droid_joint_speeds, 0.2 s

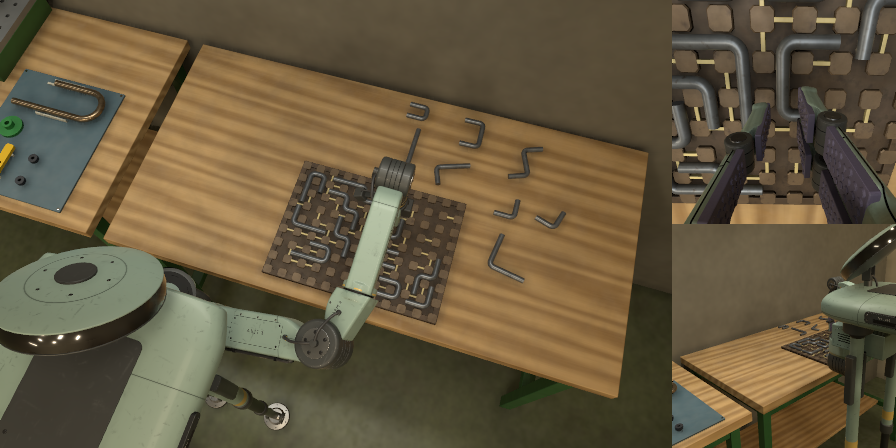R joints 95 106 -75 89 -73 104 -92, 577 -386 81, 0 0 -100, 100 1 0, 21. Torso joints 579. Base. Camera 45 -465 1332, 36 15 -92, 30 -95 -3

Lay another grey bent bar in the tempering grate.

[0.01, 0.00, 0.01, 0.01, 0.00, 0.00, 0.00, 0.82, 0.000, 0.004, -0.070, 0.00]
